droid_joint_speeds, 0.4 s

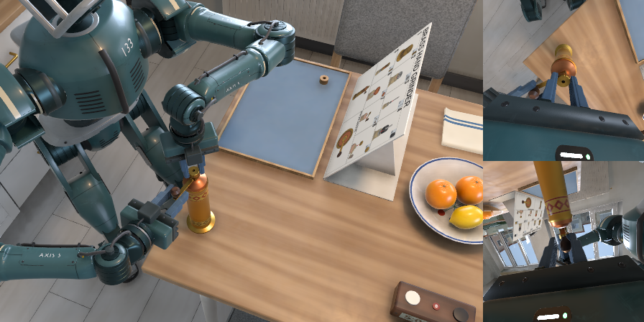R joints 76 50 -82 98 -22 61 -86, 414 -51 971, -30 93 -21, -95 -31 0, 26. L joints 100 18 -81 100 102 -100 -121, 395 13 982, 0 0 -100, 43 90 0, 23. Torso joints 304. Base. Camera 911 -320 1843, -43 40 -81, 68 73 0

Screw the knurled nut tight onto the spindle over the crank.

[0.00, -0.01, 0.00, -0.01, 0.00, 0.01, 0.00, 0.68, 0.00, -0.01, 0.00, 0.00, -0.01, 0.00, 0.01, 0.65, 0.000, 0.000, 0.000, 0.000]
